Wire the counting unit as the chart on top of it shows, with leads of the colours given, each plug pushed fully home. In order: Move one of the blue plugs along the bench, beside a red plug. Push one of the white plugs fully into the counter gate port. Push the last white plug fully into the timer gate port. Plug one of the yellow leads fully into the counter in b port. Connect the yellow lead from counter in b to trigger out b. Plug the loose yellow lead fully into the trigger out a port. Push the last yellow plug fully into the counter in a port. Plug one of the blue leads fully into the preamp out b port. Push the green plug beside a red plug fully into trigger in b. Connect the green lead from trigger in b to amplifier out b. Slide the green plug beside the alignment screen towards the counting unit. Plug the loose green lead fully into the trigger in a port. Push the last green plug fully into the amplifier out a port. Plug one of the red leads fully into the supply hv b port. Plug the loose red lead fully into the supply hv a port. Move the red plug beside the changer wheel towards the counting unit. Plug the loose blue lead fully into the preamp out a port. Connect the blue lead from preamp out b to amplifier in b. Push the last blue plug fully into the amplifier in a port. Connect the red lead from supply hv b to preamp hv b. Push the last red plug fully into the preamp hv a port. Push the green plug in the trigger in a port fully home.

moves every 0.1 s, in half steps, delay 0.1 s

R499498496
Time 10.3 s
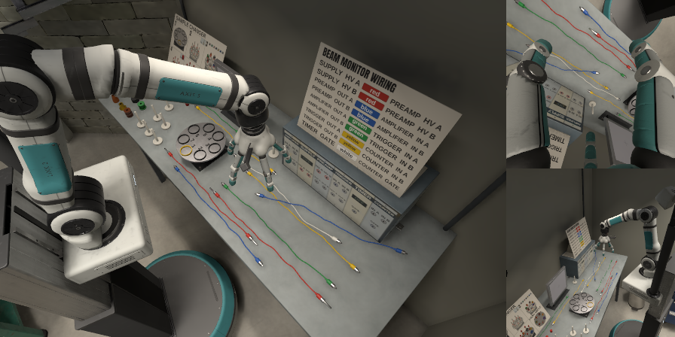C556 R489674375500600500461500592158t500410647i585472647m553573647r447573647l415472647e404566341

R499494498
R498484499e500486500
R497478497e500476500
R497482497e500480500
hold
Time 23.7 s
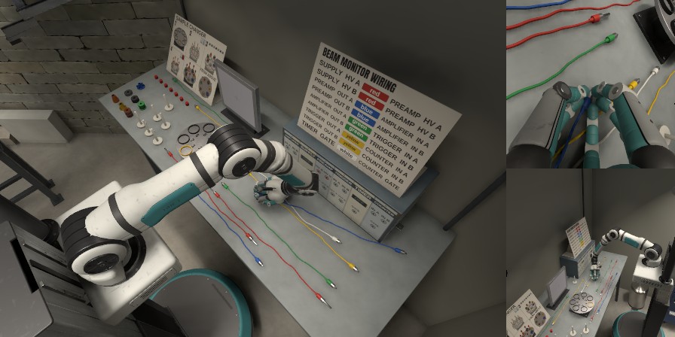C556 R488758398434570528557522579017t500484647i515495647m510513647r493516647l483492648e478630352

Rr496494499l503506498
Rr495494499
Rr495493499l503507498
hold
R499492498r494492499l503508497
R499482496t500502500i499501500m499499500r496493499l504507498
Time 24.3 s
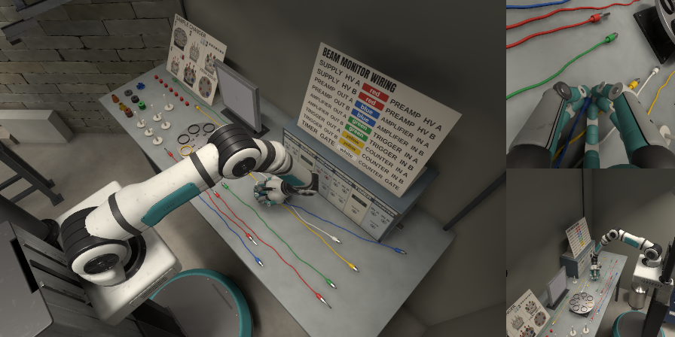C556 R488758398434570528557522579017t500484647i515495647m510513647r492516647l484492648e478630352

R499470496t500506500i495502500m497496500r501492499l507505499
R497464497r504492499l507505499
R499474498t500506499i495502499m496495499l508505498
Rt500506499i494502499m496495499r504490497l509506497
R499498498t500506499m496495499r504488499l510507499
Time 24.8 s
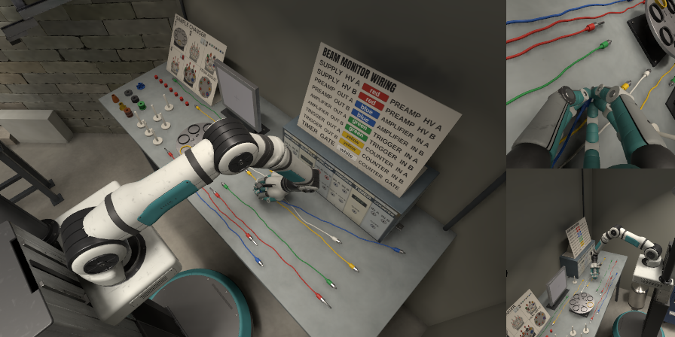C556 R488751398434570528557522579010t500489647i512497647m507510647r494515650l486492649e477625351

Rt500506499i494502500m496494501r504487499l510507499
Ri492502501m496493501l510507499
Rt500507497i491502496m495493495r506485493l513508493
Rt500511494i485504490m491488489r511478489l520511490
Rt500515491i480506485m488483485r514473485l526513485
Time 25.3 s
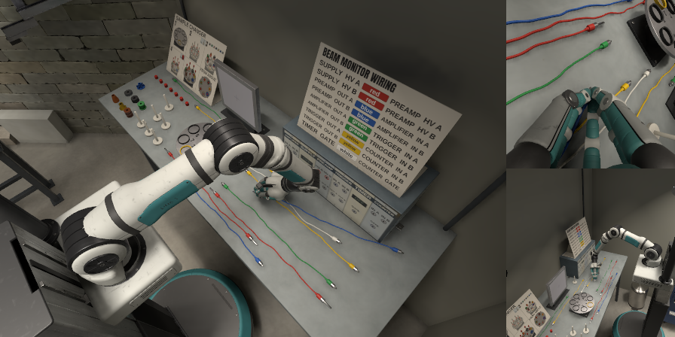C556 R488751398434570528557522579005t500491648i510497650m505507650r495514653l489492652e477625351

Rt500515491
Rt500514492
Rr513473485
hold
R498506499t500522485i470509476m485478480r521463473l537517474
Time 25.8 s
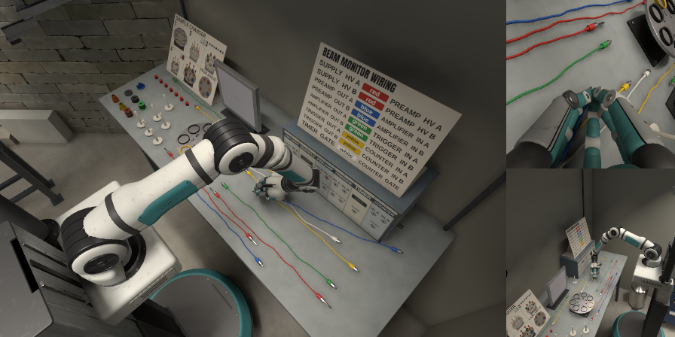C556 R488751398434570528557522579001t500493648i510498649m502504646r496514653l490492652e477625351

R498520499t500531475i458513459m478469464r529451454l549522455
R499526498t500527479i463511465m481472469r527456460l545520461
R499520498t500507491i483505483m494490487r514475479l520511484
R499510498t500486499i509496496m512513500r496500492l493498494
R498508499t500479500i518493499m517522503r487512495l480495498
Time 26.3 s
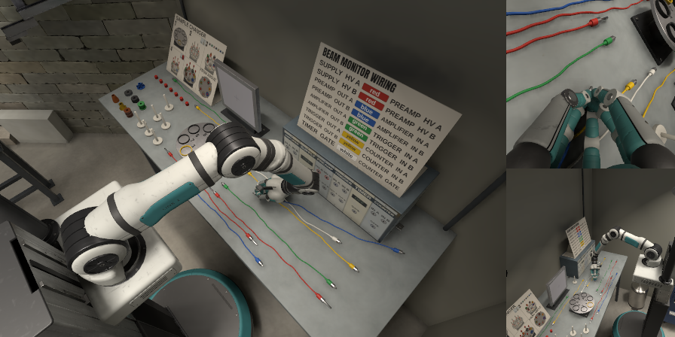C556 R488756398434569528557522579000t500492646i510497647m500502643r496511652l492495651e478629351

R498500501t500480502i517494501r486513497l478495499
R498484501r488511499l484498499
R501464489l491499498
R506448471501500502500r498502500l498500498
R518442462m501501500
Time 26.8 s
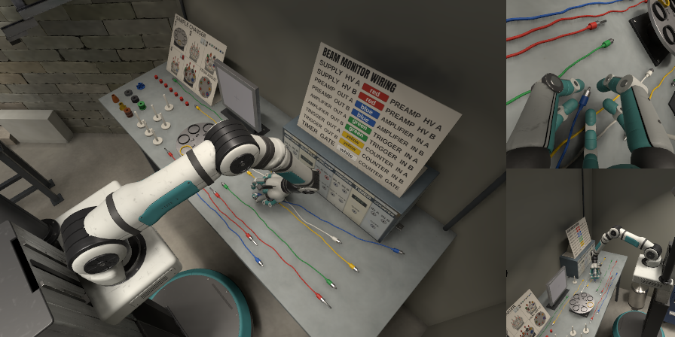C556 R488750395433569528557523579042t500471647i527491647m517523647r483524646l471491646e478624350

R530446458500500500500
R527462470
R513482486500498500500
hold
hold
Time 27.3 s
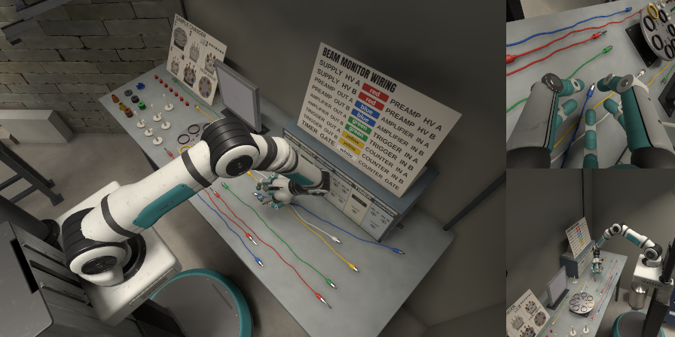C556 R493742389433569528556522579042t500471647i528491647m517524647r483524647l471491646e478618345

hold
hold
R499498498
hold
hold
hold
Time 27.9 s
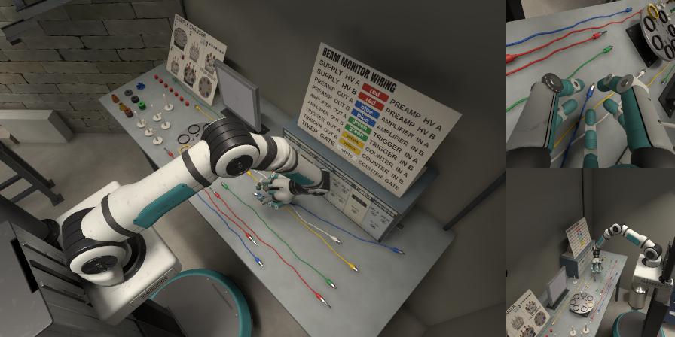C556 R493742389433569528556522580042t500471647i528491647m517524647r483524647l471491646e478618345

R492512509500498500500
R485524519500496500500
R480528524500496500500
R482526524501496498500
R481526522501496498500
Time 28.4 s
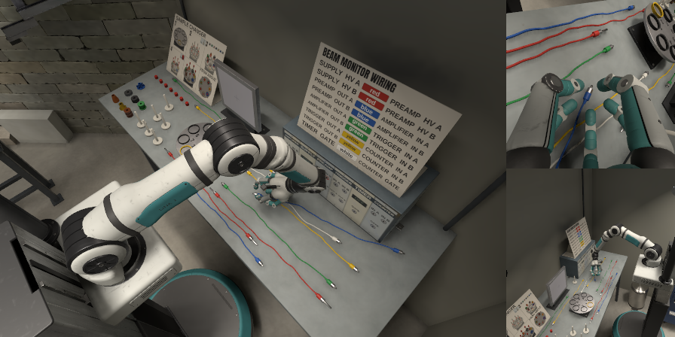C556 R490747394433569526554523581042t500471647i528491647m517524647r483524647l471491646e478622348

R481524520500496500500
R481522514
R484520509
R490520501
R496518499
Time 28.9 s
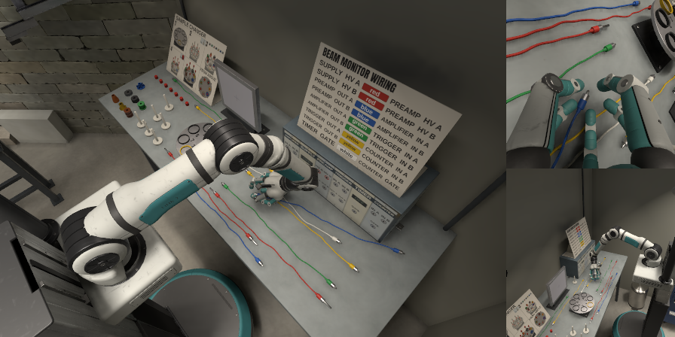C556 R486754398432569524552523582042t500471647i528491647m517524647r483524647l471491646e477627353

R499512498
R499508498t500502500i498501500m499498500r501499500
R498506499t500506500i495502500m497495500r502496500l504501500
R496506499t500509500i491503500m495493500r503494501l506503501
R495508497t500511500i489503500m493491500r504492501l509504501
